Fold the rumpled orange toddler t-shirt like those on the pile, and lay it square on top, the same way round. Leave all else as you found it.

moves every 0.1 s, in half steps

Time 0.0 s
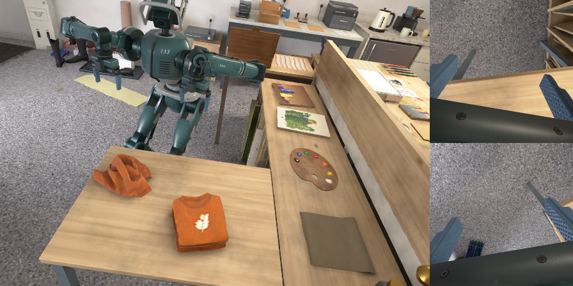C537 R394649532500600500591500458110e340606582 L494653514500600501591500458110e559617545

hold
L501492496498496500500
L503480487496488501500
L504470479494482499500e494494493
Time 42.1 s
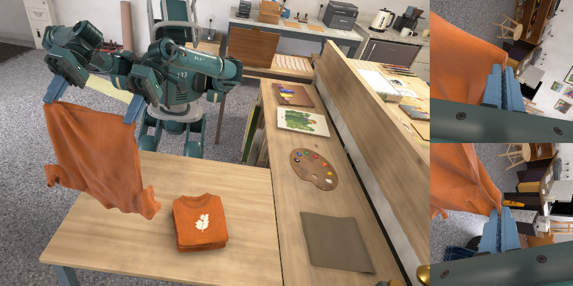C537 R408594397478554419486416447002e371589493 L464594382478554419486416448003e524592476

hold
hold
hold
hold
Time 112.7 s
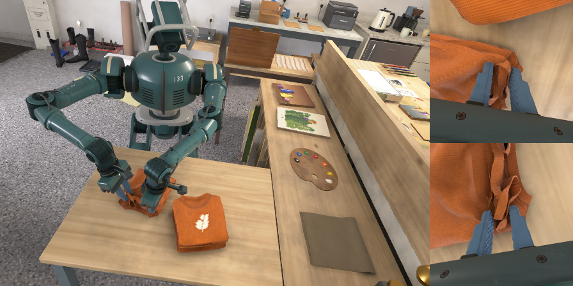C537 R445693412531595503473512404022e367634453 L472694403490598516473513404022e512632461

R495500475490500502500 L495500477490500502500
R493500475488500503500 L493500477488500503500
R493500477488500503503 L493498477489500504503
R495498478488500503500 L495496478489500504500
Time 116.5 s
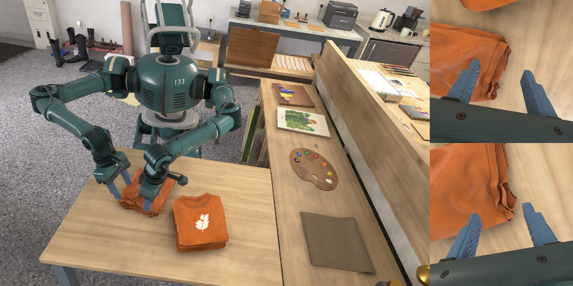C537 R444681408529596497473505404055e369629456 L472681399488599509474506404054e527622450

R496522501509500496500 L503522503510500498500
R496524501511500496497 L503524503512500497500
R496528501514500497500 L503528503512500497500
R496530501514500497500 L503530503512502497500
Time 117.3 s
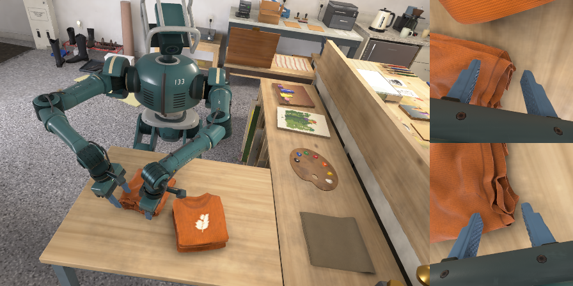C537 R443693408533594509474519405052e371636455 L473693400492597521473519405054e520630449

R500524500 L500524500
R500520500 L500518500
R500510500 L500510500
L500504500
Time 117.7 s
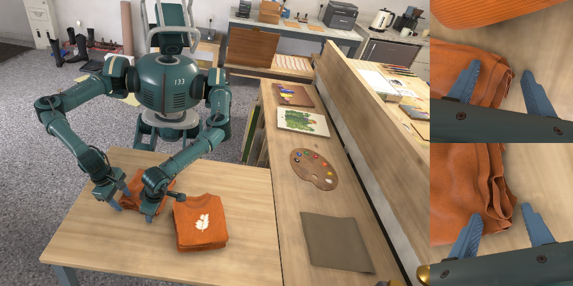C537 R443697408533594510474519405052e371638455 L473697400492597521473519405054e520632449

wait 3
R500504500 L500502500
R502506500 L500506500
L500508502
L498510502
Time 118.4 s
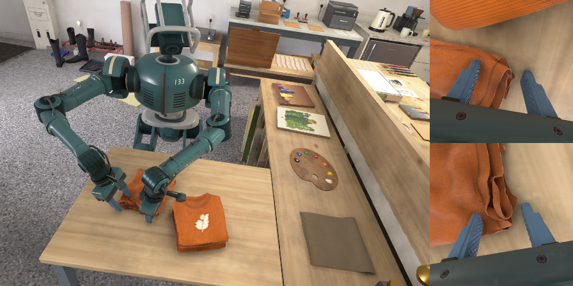C537 R443697408533594509473519405052e371638455 L473698400492598521473518405054e520633449

R502508502
hold
hold
hold
R503508503502500500495 L501508504504500501493
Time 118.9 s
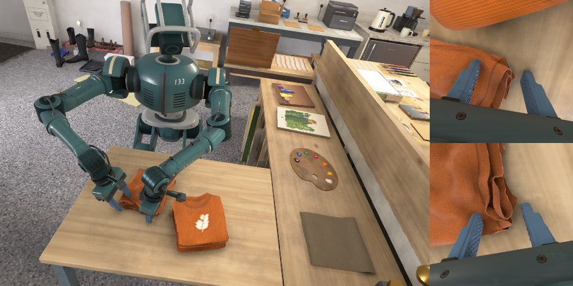C537 R443697408533594509473518405052e371638455 L473698400492598520474517405054e521632449

R503508505502500500489 L502508508504500501487
R504506511502498500500 L503508512
R505506513502498500494 L503508514502500500491
R504506511 L503508512
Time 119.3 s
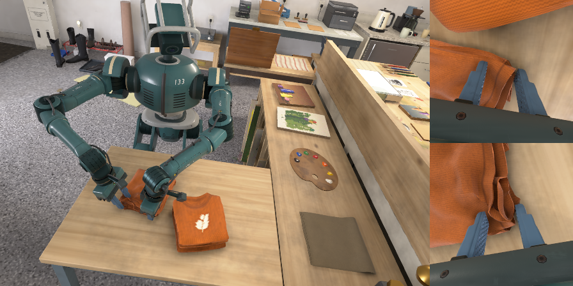C537 R444698409533594509473518405036e371638455 L473698402491597521474518405035e522632449

R504504509502500500493 L502506510502500500494
R504504511 L502506510504500499500
R502502510502500500494 L502504510502500500493
R502500508 L502502510
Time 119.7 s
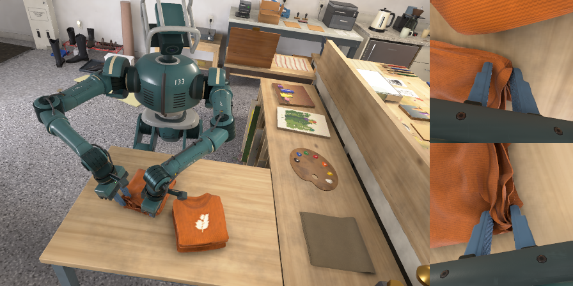C537 R444698411533594509474519405023e370638455 L473698403492597521473519405022e524632449

R502500508500500500493 L504502507500500500494
R502500508 L504502507
R501500506500500500494 L501502506502498500494
R501498506 L502502508
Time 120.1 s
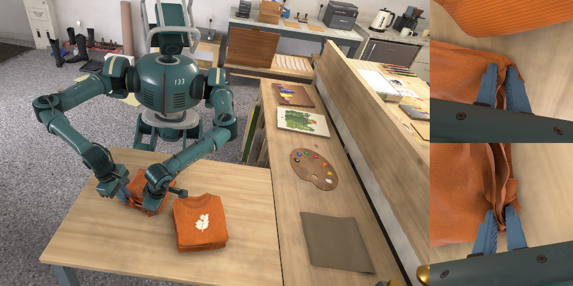C537 R445697413533594510474519405011e369638456 L474698405492597522474519405012e526632449

R501498506 L502502508500500500500
hold
hold
hold
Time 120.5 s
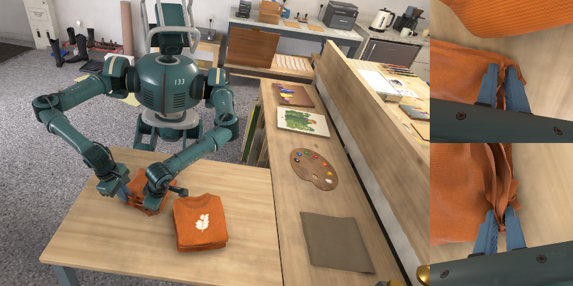C537 R445697413533594510473519405011e369638456 L474697406492597521474519405011e527631449

R500502500500500500496 L500502500500500500496
hold
hold
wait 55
R500502498 L500504498
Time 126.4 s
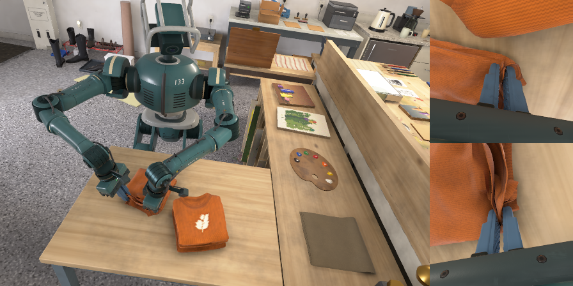C537 R445697414533594510474519405006e369638456 L474697406492597522474519405008e527631449

R499500496500500500507 L499504496500500500506
R499500494 L498504492
R498502492500500500515 L498502492500500500510
R500500492 L498500492
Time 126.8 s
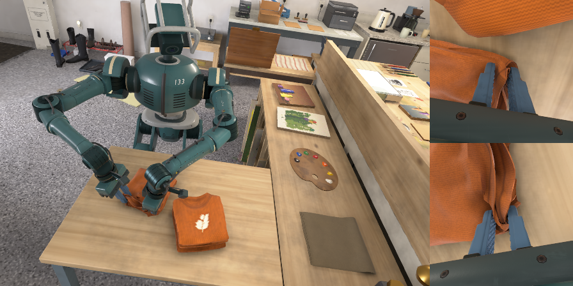C537 R444697412533594510474519405022e369638456 L474697405492597522474519405022e526632449

R498500492500500500508 L498502492500500500508
R498500492 L496502493
R498500492500500500506 L496500493500500502506
R499500494 L498500492
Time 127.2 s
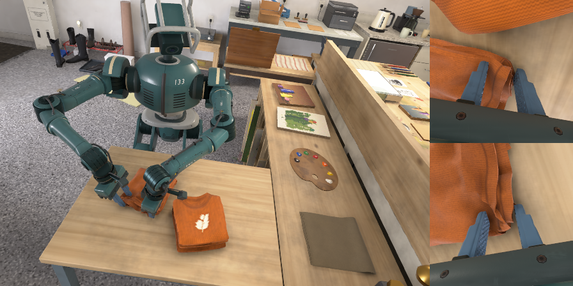C537 R444697411533594510474519405035e370638455 L473698403492597522474519405035e524632449

R499500494 L499500494500500500500
R499494496 L499494496
R498486498500500500507 L502486498500500500507
R498480500 L502478500
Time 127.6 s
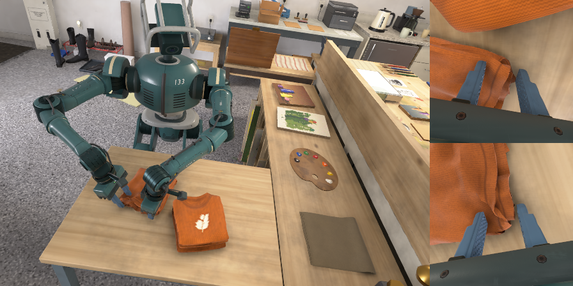C537 R444696410533594510474519406043e370637455 L473696402491597522474519405043e523632449

R498478500500500500507 L502476500500500500507
R497476503498498502500 L502474500
R495474503499498504512 L504474499498500500512
R495474503497500505500 L506474501496500501500
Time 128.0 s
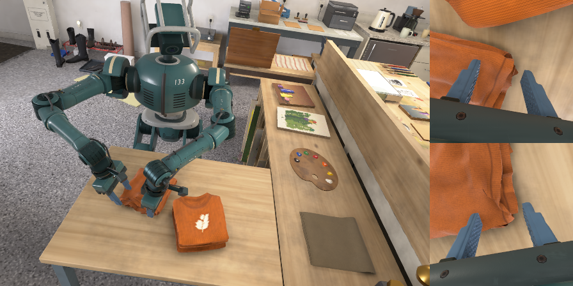C537 R443691410532594509474518405059e370635455 L474691402491597522474519405059e524629449

R495476503495500507511 L508478500494500501511e521478504
R493482506495500507500 L509480502494500501500
R493486506497498507500 L509484502494500501500
R497492503 L506492501
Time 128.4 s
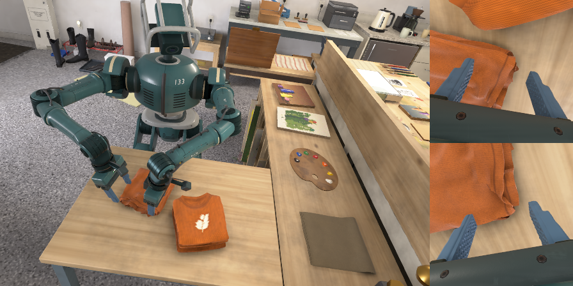C537 R442686411527596507474514405070e369631456 L476687402490598517473514405070e529626450

R500496502
hold
hold
R498512500500500502500 L500512500
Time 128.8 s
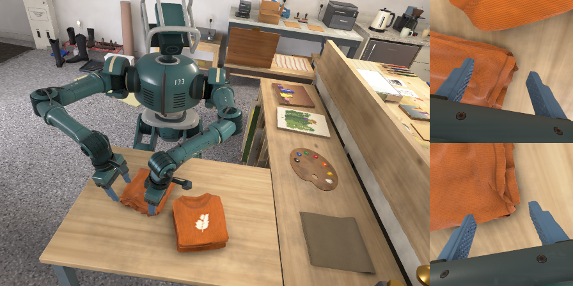C537 R442686412527596507474514404070e369631456 L476686402490598517473514405070e529625450

R498524502501500504500 L500524500499500496500
R498534502501500506500 L498534500499500494500
R498536502501500506500 L498536502499502494500
R498534502501500506500 L500536502499502496500
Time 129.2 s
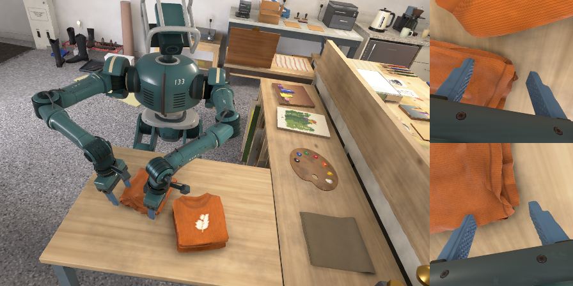C537 R441693412523597508473514405070e370633455 L476693403494598516473514405070e528628449

R500528502501500506500 L500528502499500496500
R500516502 L500516500
R500506500 L498506500
hold
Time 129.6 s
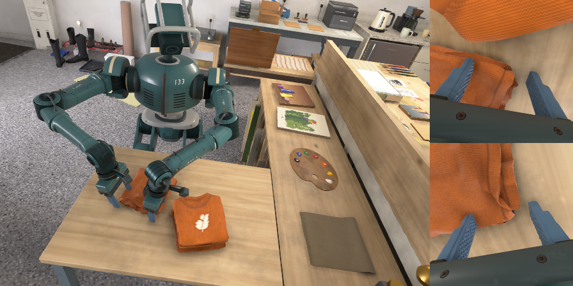C537 R441696412521598508473514405070e372635454 L476696403495599516474514405070e527630449

L500500500
hold
R500500500
R500502500 L500502500
R500506500 L500506502
R502508502 L500508502
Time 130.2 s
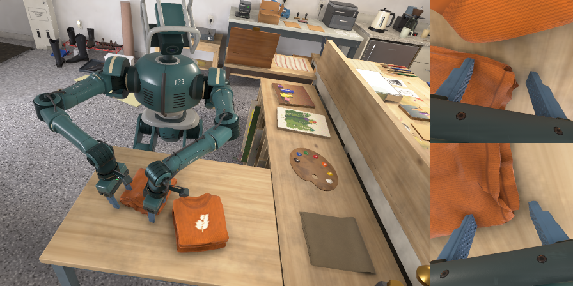C537 R441697412521597508473514405070e372635454 L476697403495599516474514405070e527630449

R502508502 L500508500
R502508502 L498508500
R500508500 L498510502
R502508500
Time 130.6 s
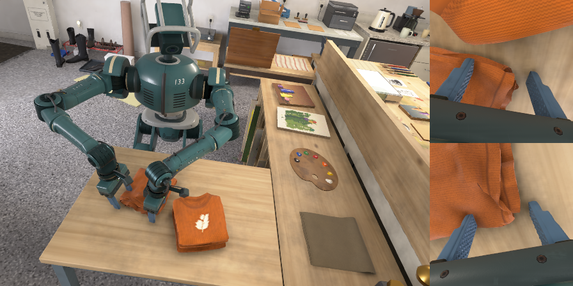C537 R442697413521598508473513405070e372635454 L476698403495599515474513404070e527631449

R502510500
hold
hold
R502510502502500500495 L499508504502502500495
R503510505502500500490 L499508506502502500490
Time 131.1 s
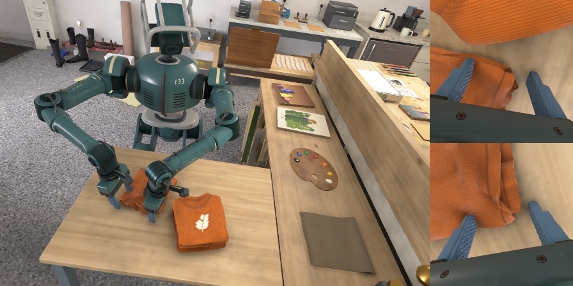C537 R442698413520598507473513405070e372635454 L476698403495599514474513404068e528631449

R504510507 L502508508
R505510513504498499493 L503508512504500501494
R505510513 L503508512
R505510513504500499493 L503508512504500499494
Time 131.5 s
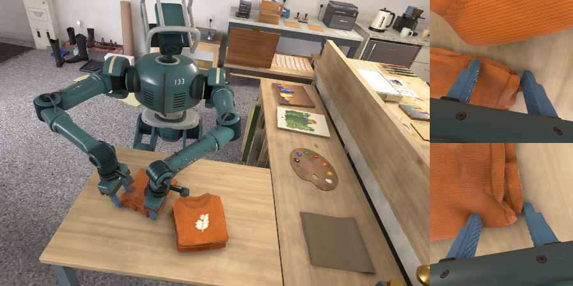C537 R442698413520598506473512404056e371635454 L476698404494599514474512404055e529631449

R505510515 L503508512
R503508514506500499494 L503508512504500499494
R503508514 L503508512
R503508514508498498495 L504508511506500499494
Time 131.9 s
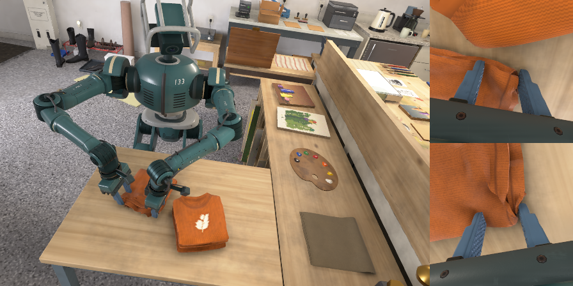C537 R442698414521598507472513405044e371635455 L476698405495599515474513404044e530631450

R505508513508498498500 L503508512507500496500
R504508511508500498494 L502508510507500496495
R505508513510500498500 L503508512508502498500
R503508512510500498500 L503508512508500498500
